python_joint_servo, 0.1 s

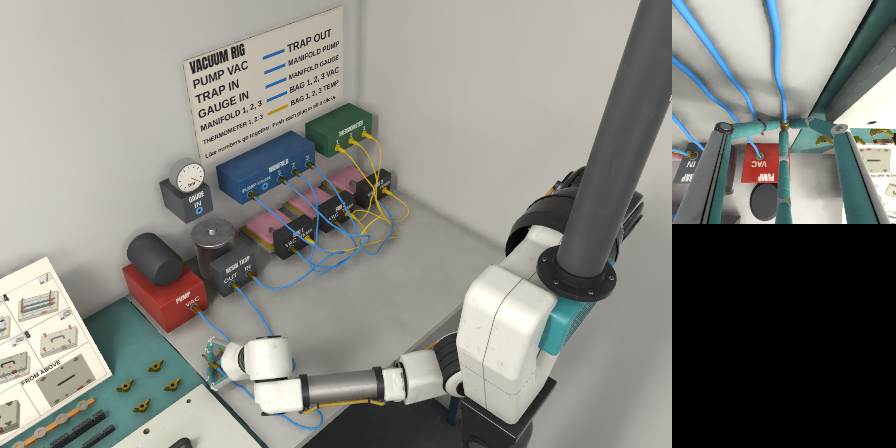R joints 12 -12 -49 74 -36 -64 -1, 597 142 15, 71 0 -71, 36 86 36, 11, tips 0 -12 199, 11 8 200, -8 4 199. Torso joints 532. Base. Camera -149 555 1101, 51 -57 -64, -74 -67 0
arm.servo_j([0.218, -0.216, -0.853, 1.289, -0.627, -1.117, -0.021])
arm.gripper.move(0.011)
arm.move_thumb(0.000, -0.012, 0.199)
arm.move_index(0.011, 0.008, 0.200)
arm.move_middle(-0.008, 0.004, 0.199)
torso.move(0.532)
base.move(0.000, 0.000, 0.000)

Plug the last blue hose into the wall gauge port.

arm.servo_j([0.216, -0.220, -0.851, 1.313, -0.621, -1.137, -0.038])
arm.gripper.move(0.000)
arm.move_thumb(0.000, -0.006, 0.197)
arm.move_index(0.004, 0.000, 0.196)
arm.move_middle(-0.003, 0.002, 0.197)
